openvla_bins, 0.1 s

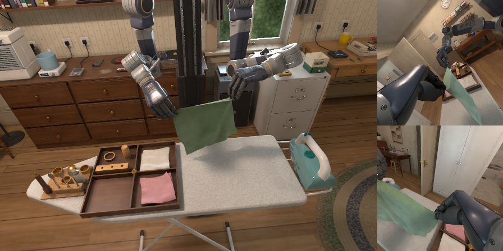R -56 -51 848, 53 66 52, 22 49 -84, 0, tips 15 42 126, 22 52 126, 4 48 126, -12 47 122, -28 49 109. L 163 -118 844, -43 76 49, 87 21 45, 0, tips 13 -42 124, 22 -48 125, 4 -50 127, -13 -47 122, -28 -49 109. Base. Camera 1649, -5 -77 -64

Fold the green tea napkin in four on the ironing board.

129 124 126 123 129 133 0 128 128 128 128 128 128 128 128 128 128 128 128 128 128 128 130 131 128 127 126 127 0 128 128 128 128 128 128 128 128 128 128 128 128 128 128 128 128 128 128
